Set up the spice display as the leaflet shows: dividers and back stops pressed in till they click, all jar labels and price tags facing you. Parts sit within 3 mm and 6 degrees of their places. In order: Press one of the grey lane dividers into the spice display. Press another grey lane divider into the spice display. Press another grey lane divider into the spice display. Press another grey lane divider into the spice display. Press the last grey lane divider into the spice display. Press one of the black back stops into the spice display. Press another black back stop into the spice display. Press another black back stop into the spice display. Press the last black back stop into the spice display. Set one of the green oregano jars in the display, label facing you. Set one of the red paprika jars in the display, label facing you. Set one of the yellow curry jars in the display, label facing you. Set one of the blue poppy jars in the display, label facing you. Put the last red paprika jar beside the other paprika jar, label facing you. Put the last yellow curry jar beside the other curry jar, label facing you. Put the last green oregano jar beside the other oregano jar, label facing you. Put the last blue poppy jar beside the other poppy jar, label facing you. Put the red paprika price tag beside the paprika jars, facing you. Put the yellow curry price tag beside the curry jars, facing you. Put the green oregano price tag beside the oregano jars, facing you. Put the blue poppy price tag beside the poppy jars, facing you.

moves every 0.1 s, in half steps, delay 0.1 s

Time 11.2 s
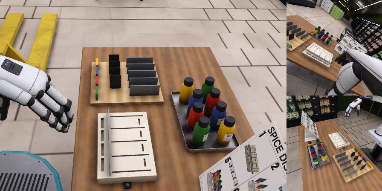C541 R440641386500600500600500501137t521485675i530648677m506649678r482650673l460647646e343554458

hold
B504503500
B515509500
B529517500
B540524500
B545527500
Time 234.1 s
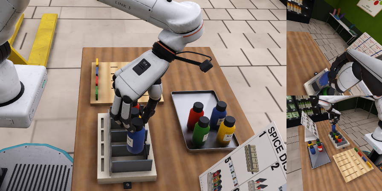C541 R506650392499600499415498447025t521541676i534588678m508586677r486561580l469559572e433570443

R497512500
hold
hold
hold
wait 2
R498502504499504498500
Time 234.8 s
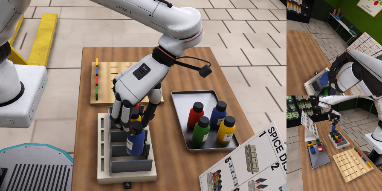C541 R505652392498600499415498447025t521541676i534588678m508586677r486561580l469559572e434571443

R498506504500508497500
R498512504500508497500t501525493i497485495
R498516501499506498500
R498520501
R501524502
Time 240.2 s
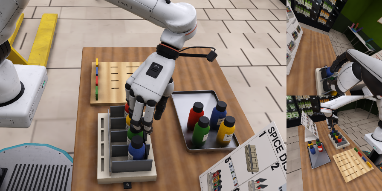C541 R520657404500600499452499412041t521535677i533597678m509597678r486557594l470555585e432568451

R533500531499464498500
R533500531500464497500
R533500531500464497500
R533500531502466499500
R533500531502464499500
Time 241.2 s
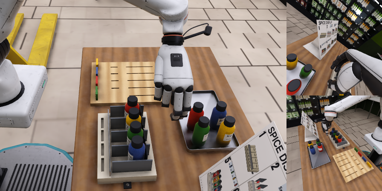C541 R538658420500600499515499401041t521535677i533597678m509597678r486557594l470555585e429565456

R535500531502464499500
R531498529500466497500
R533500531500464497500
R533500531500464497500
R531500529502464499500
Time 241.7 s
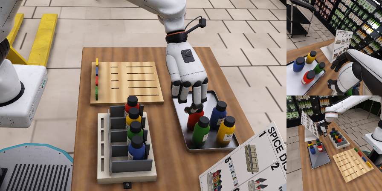C541 R548659429499600499547500412041t521535677i533597678m509597678r486557594l470555585e428565458

R530500527502464499500
R529500523500468497500
R528502524502470496500
R524506522503472498500
R521510519502474499500
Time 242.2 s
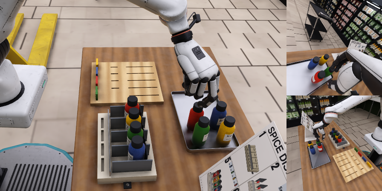C541 R556660437499600499572500431041t521535677i533597678m509597678r486557594l470555585e430566457

R518518514502478499500
R515528511502482499500
R506538505
R500540500
R497534500502500496500
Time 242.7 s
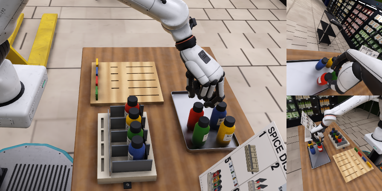C541 R560668441499600499582501443041t521535677i533597678m509597678r486557594l470555585e433569457

R499528498
R498520497500500500500
R498514497
R497506500
hold
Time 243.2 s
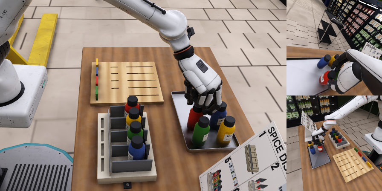C541 R560674440499600500582500443041t521535677i533597678m509597678r486557594l470555585e435570457

hold
hold
R499498498
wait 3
Rt500505500i500495500m500495500
hold
Rt500505500i500495500m500495500
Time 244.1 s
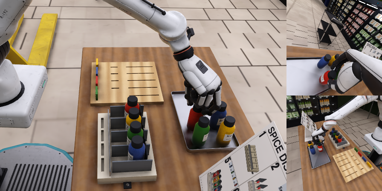C541 R560674440500600500582500443034t521539677i533594678m509593678r486557594l470555585e435570457

Rt500504500i500495500m500495500
Rt500504500i500495500m500495500
Rt500499500i500499500m500495500
Rt501510497i499496498m500497498r500500498l500501499
Rt502521494i499491497m499493496r500500496l500500496
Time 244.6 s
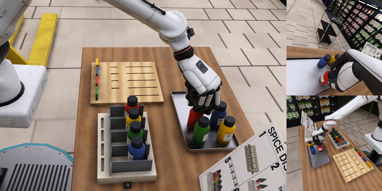C541 R560674440500600500582500443029t521540677i533590678m509589678r486557593l470555584e435570457

Rt503529491i498487496m499490495r500500496l501501496
Rm499489495r500500496l501501496
Rt502526492i498486496m500488495r500500496l501501496
Rr500500496
Rr500501496l500501497
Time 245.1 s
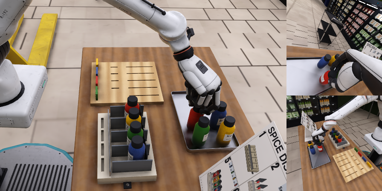C541 R560674440500600500582500443026t521543676i534590678m509589677r486557587l470557578e435570457

Rr499501496l500501497
hold
R497492500t503526492r499501496l500501497
R498482501
R500468500500498500500
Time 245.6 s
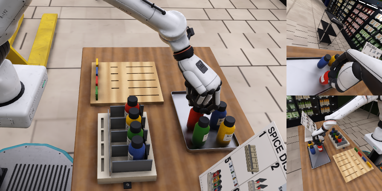C541 R560672441500600500582500443026t521542676i534590678m509589677r486558581l469559573e434569457

R499460498500494500500r500502499l500501499
R497454500502488499500
R497456500502480499500
R497454500500474500500r500502499
R496456498500472500500
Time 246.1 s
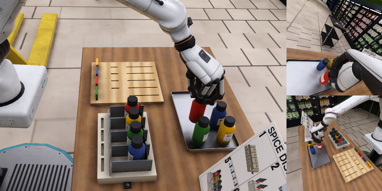C541 R560662441500600500589500455026t521542676i534590678m509589677r486560580l469560573e430566456

R493452498502468499500
R485448496502464499500
R473450497502464499500
R463458497502464499500
R455464496503462500500
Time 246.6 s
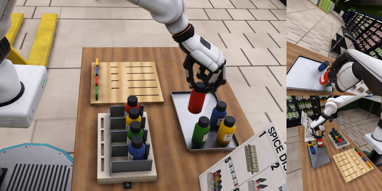C541 R554649440501600499599499490026t521543676i534590678m509589677r486561579l469560572e421561453

R452468496503462500500
R450470497503462500500
R450470497501462502500
R450470497501464502500
R450470497504464502500
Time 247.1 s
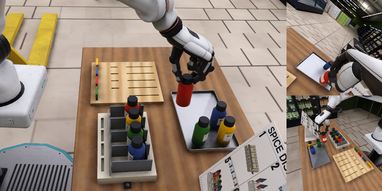C541 R543642439501600499598499522026t521543676i534589678m509589677r486561579l469560572e412557451

R450472500504464502500
R450472497502462503500
R449474495502462503500
R448476496502464503500
R445482496502464503500
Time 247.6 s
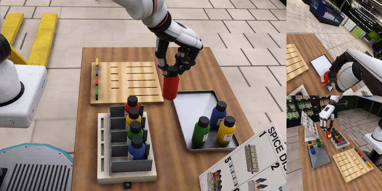C541 R530635439502600500584499554026t521543676i534589678m509589677r486561579l469560572e407556449

R443486497502462503500
R443490497502462503500
R442492495501462504500
R442496495501462504500
R442498495501462504500t504526492
